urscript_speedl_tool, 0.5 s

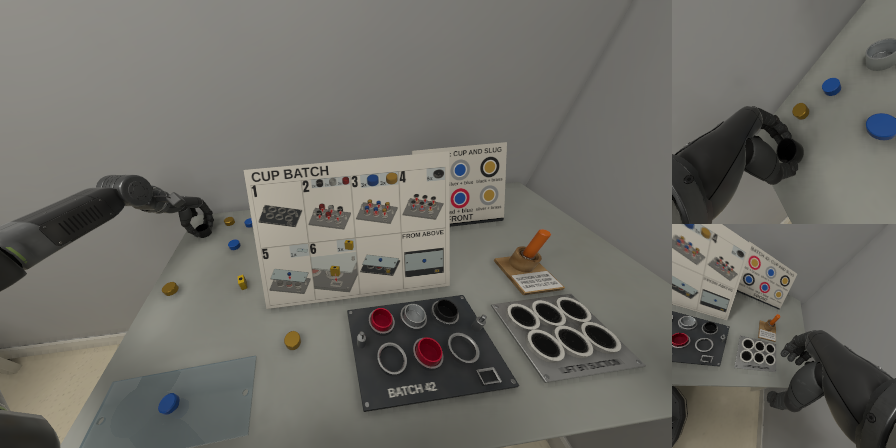R 357 158 42, 0 100 0, 29 0 96, 60, tips 15 10 124, 21 85 126, 4 85 125, -12 85 122, -27 83 111. L -431 436 519, 0 100 0, -23 0 -97, 33, tips 15 -20 124, 24 -68 126, 6 -69 125, -9 -40 60, -21 -40 54. Base. Camera 462, -3 65 76, 100 4 0

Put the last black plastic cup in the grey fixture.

speedl(in_tool([0.000, 0.000, 0.000, 0.00, 0.00, 0.00]), a=5) # right
rq_move(95) # right
set_thumb([0.000, 0.000, 0.000]) # right
set_index([0.000, 0.000, 0.000]) # right
set_middle([0.000, 0.000, 0.000]) # right
set_ring([0.000, 0.000, 0.000]) # right
set_little([0.000, 0.000, 0.000]) # right
speedl(in_tool([0.019, 0.017, -0.090, 0.00, -0.01, 0.20]), a=5) # left
rq_move(206) # left
set_thumb([0.000, 0.000, 0.000]) # left
set_index([0.000, 0.000, 0.000]) # left
set_middle([0.000, 0.000, 0.000]) # left
set_ring([-0.001, -0.001, -0.005]) # left
set_little([-0.001, -0.001, -0.005]) # left
set_base([0.000, 0.000, 0.000])
